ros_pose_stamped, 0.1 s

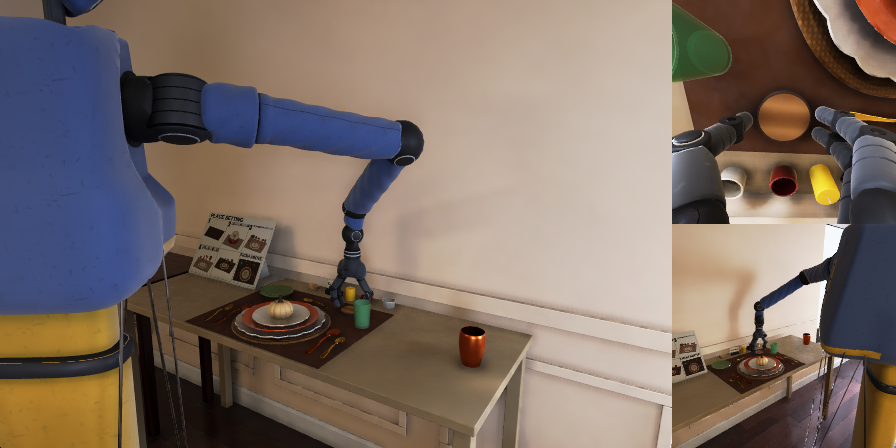R 632 -648 35, 2 2 -100, 59 81 2, 81, tips 0 -53 176, 15 51 178, -15 51 178. Base. Camera -981 -546 676, 98 -3 -21, -3 -100 0
pose: {position: {x: 0.6318, y: -0.6480, z: 0.0349}, orientation: {x: 0.308, y: 0.951, z: 0.010, w: 0.005}}
gripper: {position: 0.0812}
thumb: {thumb_x: 0.0000, thumb_y: -0.0531, thumb_z: 0.1765}
index: {index_x: 0.0152, index_y: 0.0506, index_z: 0.1781}
middle: {middle_x: -0.0152, middle_y: 0.0506, middle_z: 0.1783}
base: {forward: 0.0000, left: 0.0000, turn_left: 0.000}

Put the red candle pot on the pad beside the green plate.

pose: {position: {x: 0.6317, y: -0.6477, z: 0.0452}, orientation: {x: 0.308, y: 0.951, z: 0.010, w: 0.005}}
gripper: {position: 0.0829}
thumb: {thumb_x: 0.0000, thumb_y: -0.0540, thumb_z: 0.1764}
index: {index_x: 0.0152, index_y: 0.0517, index_z: 0.1781}
middle: {middle_x: -0.0152, middle_y: 0.0517, middle_z: 0.1783}
base: {forward: -0.0001, left: 0.0000, turn_left: 0.000}
